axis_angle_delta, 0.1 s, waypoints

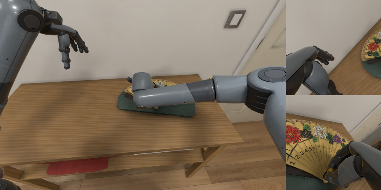R 585 12 79, 3 0 -100, 75 -66 2, 10, tips 21 35 124, 25 62 124, 6 60 123, -13 40 67. L 516 320 345, 0 0 -100, -100 0 0, 96, tips 17 13 122, 29 -106 123, 6 -107 125, -18 -107 121. Base. Head 8 45. Camera 131 12 574, 70 10 -71, 14 -99 0

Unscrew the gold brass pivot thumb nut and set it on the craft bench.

right position: -0.1 -0.2 0.1; rotation: -0.02 -0.01 1.00 26.0; gripper: 0.0; thumb: 0.1 1.3 -0.4; index: -0.1 -0.8 -0.3; middle: 0.0 -0.8 -0.4; ring: 0.0 0.0 -0.1
left position: 0.0 0.0 0.1
base: 0.0 0.0 0.0
